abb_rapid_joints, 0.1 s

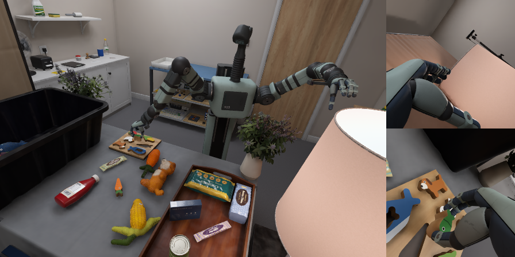R joints 138 22 -47 124 15 7 60, 236 -573 84, 0 0 -100, -28 -96 0, 35, tips 13 15 104, 20 63 105, 6 62 105, -8 35 48. L joints 155 41 41 87 10 -4 -47, 638 198 538, 69 -29 -66, -61 25 -75, 81, tips 13 10 103, 18 -89 104, 3 -89 105, -11 -90 102. Torso joints 644. Base. Camera 1247 -355 758, -86 9 -51, 5 99 9
T_ROB_R: MoveAbsJ [138.1,21.7,-46.6,124.1,14.8,6.8,60.3], vmax, fine, tool0;
T_ROB_R: g_MoveTo 35.2;
T_ROB_R: Set_thumb [12.5,15.1,104.2];
T_ROB_R: Set_index [20.3,63.4,105.3];
T_ROB_R: Set_middle [5.7,62.3,105.0];
T_ROB_R: Set_ring [-8.3,35.2,47.6];
T_ROB_L: MoveAbsJ [155.5,40.9,40.5,87.1,10.4,-3.5,-46.9], vmax, fine, tool0;
T_ROB_L: g_MoveTo 80.6;
T_ROB_L: Set_thumb [12.6,10.3,103.3];
T_ROB_L: Set_index [17.7,-89.0,104.3];
T_ROB_L: Set_middle [3.4,-89.5,105.3];
T_ROB_L: Set_ring [-10.6,-90.1,102.1];
Set_torso [643.9];
Set_base [0.0,0.0,0.0];

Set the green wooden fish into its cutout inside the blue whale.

T_ROB_R: MoveAbsJ [134.1,17.9,-38.1,117.9,19.0,-4.2,70.5], vmax, fine, tool0;
T_ROB_R: g_MoveTo 20.7;
T_ROB_R: Set_thumb [13.5,28.2,101.6];
T_ROB_R: Set_index [18.8,55.8,104.1];
T_ROB_R: Set_middle [5.3,56.7,104.1];
T_ROB_R: Set_ring [-8.3,36.0,46.9];
T_ROB_L: MoveAbsJ [155.6,41.0,40.5,87.2,10.5,-3.5,-46.9], vmax, fine, tool0;
